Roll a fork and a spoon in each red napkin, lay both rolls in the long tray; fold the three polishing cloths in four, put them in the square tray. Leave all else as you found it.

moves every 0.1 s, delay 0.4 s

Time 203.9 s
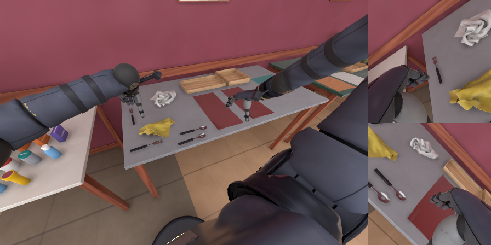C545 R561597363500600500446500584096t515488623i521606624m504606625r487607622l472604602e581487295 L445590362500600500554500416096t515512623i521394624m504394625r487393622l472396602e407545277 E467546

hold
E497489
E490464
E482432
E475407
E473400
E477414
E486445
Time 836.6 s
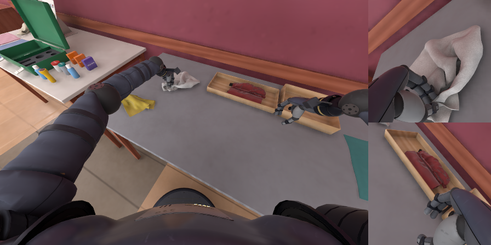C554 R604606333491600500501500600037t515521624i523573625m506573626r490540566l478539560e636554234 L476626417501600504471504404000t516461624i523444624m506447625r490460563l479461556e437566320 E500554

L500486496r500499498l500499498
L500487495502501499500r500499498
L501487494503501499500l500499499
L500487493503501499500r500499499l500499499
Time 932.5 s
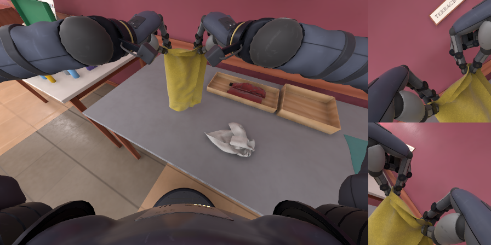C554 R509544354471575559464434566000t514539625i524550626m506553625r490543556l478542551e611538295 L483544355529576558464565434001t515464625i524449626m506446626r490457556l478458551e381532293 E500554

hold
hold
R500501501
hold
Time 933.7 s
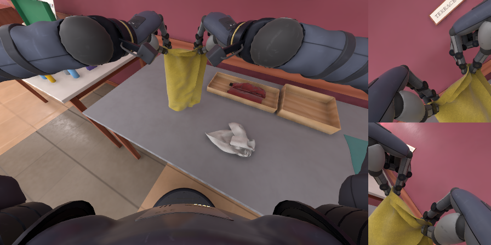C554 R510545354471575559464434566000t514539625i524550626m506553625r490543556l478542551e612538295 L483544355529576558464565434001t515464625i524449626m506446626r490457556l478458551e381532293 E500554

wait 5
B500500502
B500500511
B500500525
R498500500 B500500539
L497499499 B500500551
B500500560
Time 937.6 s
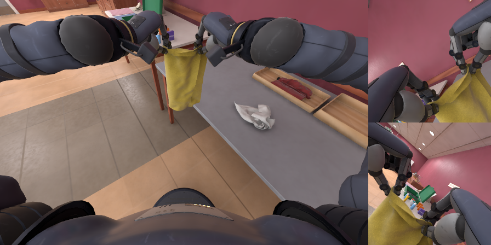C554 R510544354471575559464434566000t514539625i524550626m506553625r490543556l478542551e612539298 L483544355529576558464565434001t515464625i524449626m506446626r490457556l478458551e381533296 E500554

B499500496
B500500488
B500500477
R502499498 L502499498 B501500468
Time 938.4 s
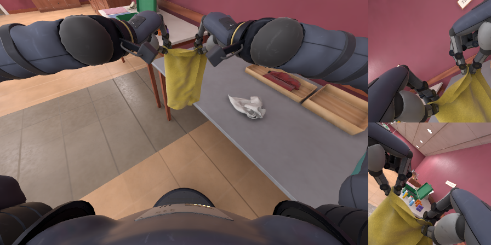C554 R510545354471576559464434566000t514539625i524550626m506553625r490543556l478542551e611538297 L483544355529576558464565433001t515464625i524449626m506446626r490457556l478458551e381532291 E500554

R501499499500501500500 B500500433
R502499499 L502499499 B500500429
B500500425
B500500422
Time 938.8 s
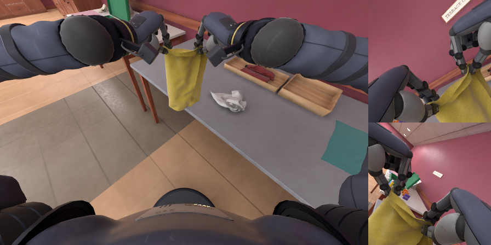C554 R510545354471576559464434566000t514539625i524550626m506553625r490543556l478542551e610539298 L483544355529576558464565433001t515464625i524449626m506446626r490457556l478458551e380532290 E500554

B500500421
R500500499 B500500421
B500500423
B500500425
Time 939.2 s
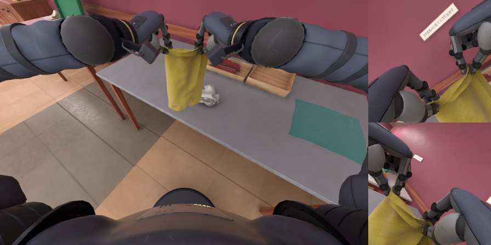C554 R510545354471576559464434567000t514539625i524550626m506553625r490543556l478542551e609538298 L484544355529576558464565433001t515464625i524449626m506447626r490457556l478458551e379532289 E500554

B500500428
B500500432
B500500438
L499500500 B500500445
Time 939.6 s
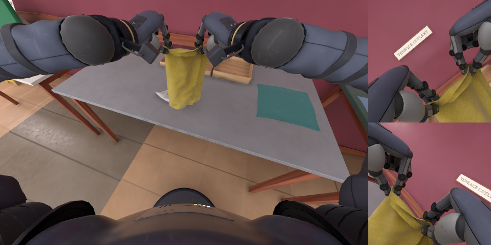C554 R510545354471576559464434567000t514539625i524550626m506553625r490543556l478542551e609538298 L484544355529576558464565433001t515464625i524449626m506447626r490457556l478458551e379532290 E500554

B500500452
B500500460
R499500500 B500500469
R498500500 B500500478
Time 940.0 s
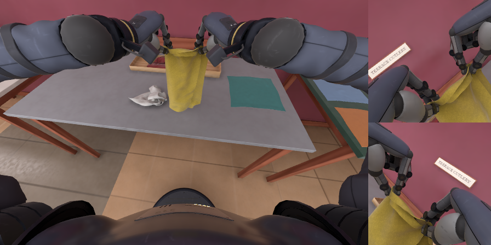C554 R510545354471575559464434567000t514539625i524550626m506553625r490543556l478542551e610538297 L484544355529576558463565433001t515464625i524449626m506447626r490457556l478458551e380532290 E500554

L498500499 B500500487
B502500495
B510500500
R499500501 L499500501 B523500501
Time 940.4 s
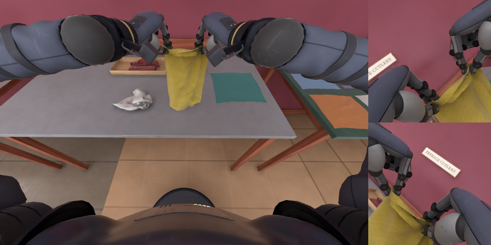C554 R510545354471575559464434566000t514539625i524550626m506553625r490543556l478542551e611538296 L484544355529576558463565433001t515464625i524449626m506447626r490457556l478458551e381532292 E500554

B536500501
R500503506499499500500 B547500501
B554500501
B558500501
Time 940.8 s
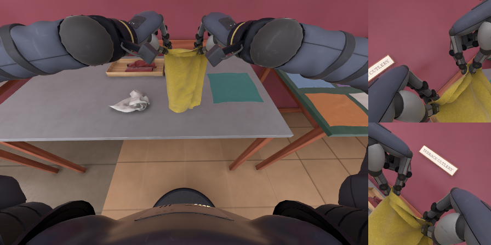C554 R510544354471575559464434566000t514539625i524550626m506553625r490543556l478542551e611539296 L483544355529576559464566434001t515464625i524449626m506447626r490457556l478458551e381533293 E500554

B558500501
B554500501
B546500501
B535500501
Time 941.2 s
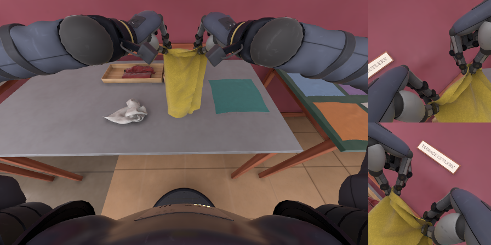C554 R509545354471576558464435566000t514539625i524550626m506553625r490543556l478542551e611538292 L483544355529576558464565433001t515464625i524449626m506447626r490457556l478458551e381533289 E500554

B522500500
hold
hold
hold
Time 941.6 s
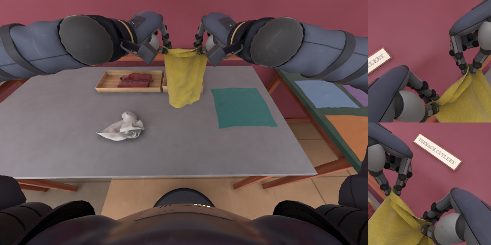C554 R509545354471576558464435567000t514539625i524550626m506553625r490543556l478542551e611538292 L483545355529576558464565433001t515464625i524449626m506447626r490457556l478458551e381532289 E500554

hold
hold
hold
hold
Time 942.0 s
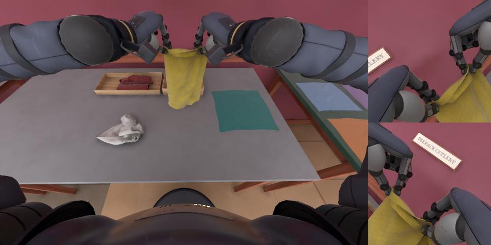C554 R509545354471576559464435566000t514539625i524550626m506553625r490543556l478542551e611539296 L483544355529576558464565434001t515464625i524449626m506447626r490457556l478458551e381533293 E500554

hold
hold
hold
hold
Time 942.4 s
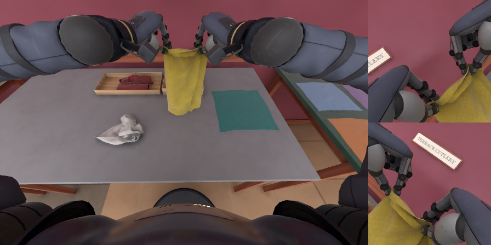C554 R509545354471576558464435566000t514539625i524550626m506553625r490543556l478542551e611538295 L483544355529576558464565433001t515464625i524449626m506447626r490457556l478458551e381533292 E500554

hold
hold
hold
hold
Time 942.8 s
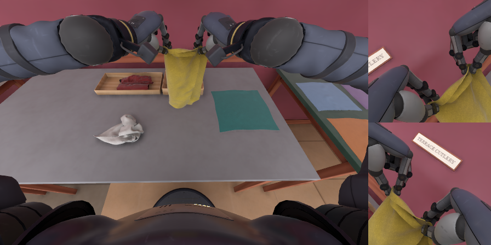C554 R509545354471576558464435566000t514539625i524550626m506553625r490543556l478542551e611538295 L483544355529576558464565433001t515464625i524449626m506447626r490457556l478458551e381533292 E500554

hold
hold
hold
hold
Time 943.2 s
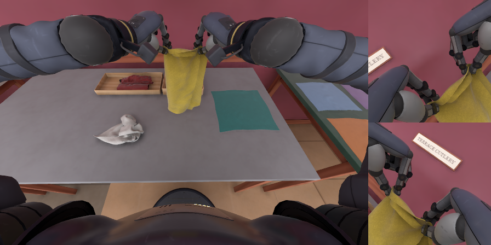C554 R509545354471576559464435566000t514539625i524550626m506553625r490543556l478542551e611538295 L483544355529576558464565433001t515464625i524449626m506447626r490457556l478458551e381533293 E500554

hold
hold
hold
hold
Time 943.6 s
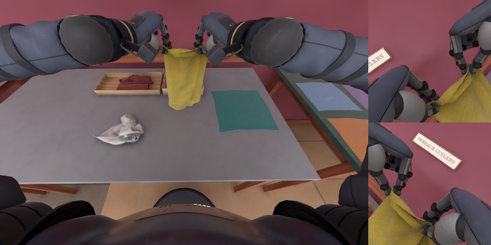C554 R509545354471576559464435566000t514539625i524550626m506553625r490543556l478542551e611538295 L483544355529576558464565433001t515464625i524449626m506447626r490457556l478458551e381533293 E500554

hold
hold
hold
hold
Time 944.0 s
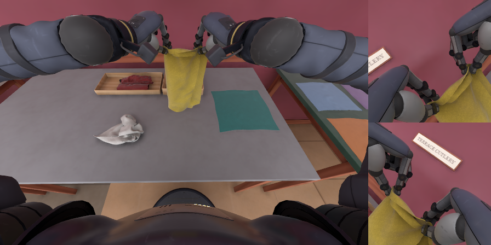C554 R509545354471576559464435566000t514539625i524550626m506553625r490543556l478542551e611538295 L483544355529576558464565433001t515464625i524449626m506447626r490457556l478458551e381533293 E500554

hold
hold
hold
hold
